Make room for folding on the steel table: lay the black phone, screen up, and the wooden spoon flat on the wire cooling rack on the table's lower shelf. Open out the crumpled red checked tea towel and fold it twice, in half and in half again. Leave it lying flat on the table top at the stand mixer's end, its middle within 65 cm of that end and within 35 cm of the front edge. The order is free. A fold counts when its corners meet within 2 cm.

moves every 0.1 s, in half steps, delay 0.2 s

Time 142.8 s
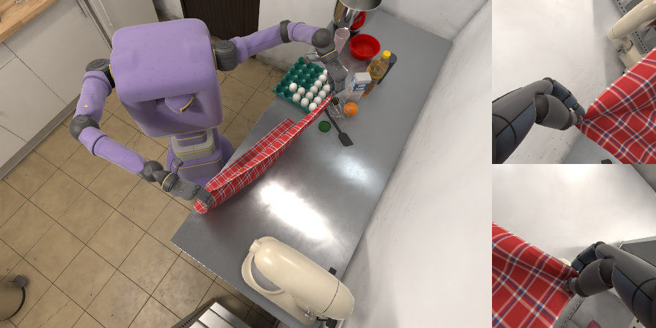C568 R469720307564567462557425466000t518531607i526545608m507545608e363707367 L587720417520593468451538579000t516464606i526458607m507458607e546730508

hold
hold
hold
R497498503
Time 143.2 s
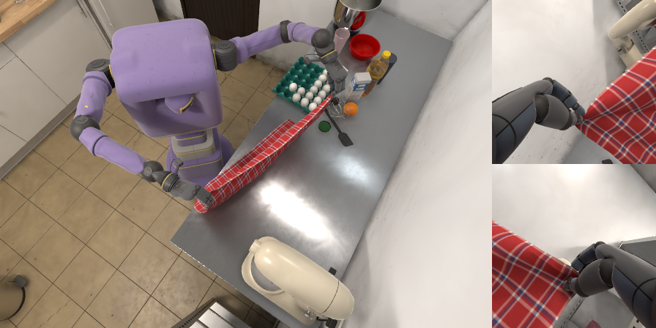C568 R468720307564567461557425466000t518531607i526545608m507545608e363707367 L587720417520593468451538579000t516464606i526458607m507458607e546730508

hold
hold
hold
hold
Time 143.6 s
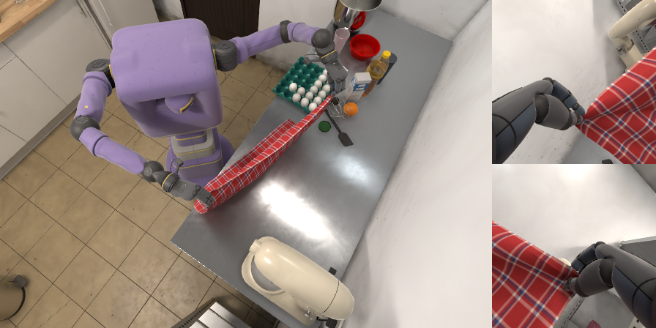C568 R468720307564567461557425466000t518531607i526545608m507545608e363707367 L587720417520593468451538579000t516464606i526458607m507458607e546730508

hold
hold
hold
hold
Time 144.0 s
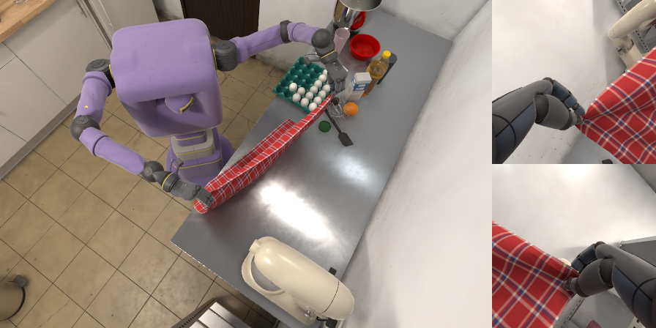C568 R468720307564567461557425466000t518531607i526545608m507545608e363707367 L587720417520593468451538579000t516464606i526458607m507458607e546730508

hold
hold
hold
hold
